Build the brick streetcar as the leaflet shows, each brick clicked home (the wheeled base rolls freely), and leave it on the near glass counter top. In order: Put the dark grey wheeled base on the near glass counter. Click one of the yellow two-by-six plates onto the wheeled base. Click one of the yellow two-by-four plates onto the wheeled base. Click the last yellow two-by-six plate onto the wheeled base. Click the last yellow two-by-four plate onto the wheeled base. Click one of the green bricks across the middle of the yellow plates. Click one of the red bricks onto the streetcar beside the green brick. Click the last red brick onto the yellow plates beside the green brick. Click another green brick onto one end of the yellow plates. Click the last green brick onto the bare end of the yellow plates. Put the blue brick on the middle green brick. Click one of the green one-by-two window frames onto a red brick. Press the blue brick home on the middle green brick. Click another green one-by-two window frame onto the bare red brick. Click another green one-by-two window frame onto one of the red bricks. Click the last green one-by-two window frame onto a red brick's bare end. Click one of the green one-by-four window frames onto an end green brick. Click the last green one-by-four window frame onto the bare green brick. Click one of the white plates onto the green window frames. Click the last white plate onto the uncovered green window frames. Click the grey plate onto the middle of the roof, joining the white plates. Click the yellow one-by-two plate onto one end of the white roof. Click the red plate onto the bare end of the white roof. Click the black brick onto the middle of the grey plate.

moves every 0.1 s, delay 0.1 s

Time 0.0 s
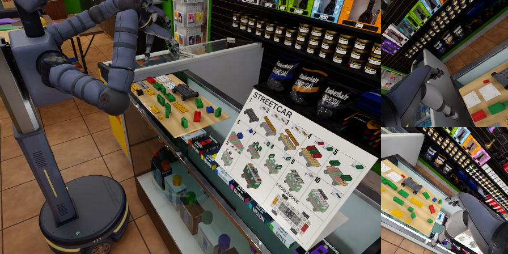C535 R471589491500600500584500554096t515488623i521606624m504606625r487607622l472604602e439605432 L459596607500600500416500446096t515512623i521394624m504394625r487393622l472396602e372581629

hold
R500498500 L500498500
R500493500e500493500 L500493500e500493500
R500486500e499485499 L500486500e500485500
R499479500e500480500 L499479500e500480500
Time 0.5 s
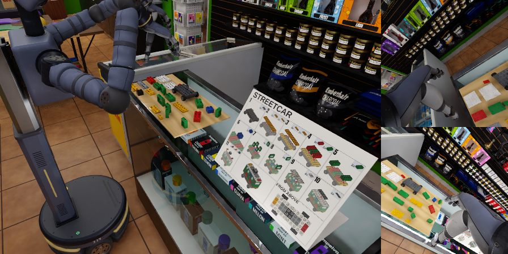C535 R471587491500600500584500554096t515488623i521606624m504606625r487607622l472604602e439604433 L459594607500600500416500446096t515512623i521394624m504394625r487393622l472396602e372580629

R499474500e503477504 L499474500e500477499
R499473501e502475503 L499473500e500475499
R500475500e500475500 L500475500e500476499
R500478500e500478499 L500478500e500478500
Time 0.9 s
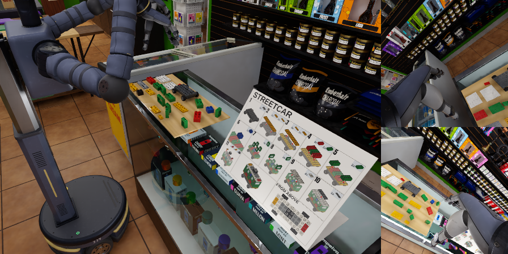C535 R471576491500600500584500554096t515488623i521606624m504606625r487607622l472604602e440594434 L459583607500600500416500446096t515512623i521394624m504394625r487393622l472396602e373570628

R500479500e500479500 L500479500e500479500
R500480500e500480500 L500480500e500480501
R500479500e500479499 L500479500e500479500
R499479500e500479500 L499479500e500479500
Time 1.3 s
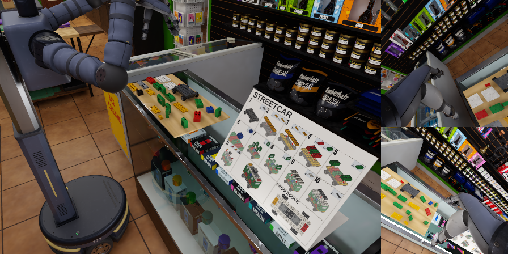C535 R471567491500600500584500554096t515488623i521606624m504606625r487607622l472604602e440585434 L459574607500600500416500446096t515512623i521394624m504394625r487393622l472396602e373561628

R499479500e500480500 L499480500e500480500
R500480500e500481500 L500481500e500481500
R500482500e500482500 L500481500e500481500
R500486500e498484498 L500485500e500483501
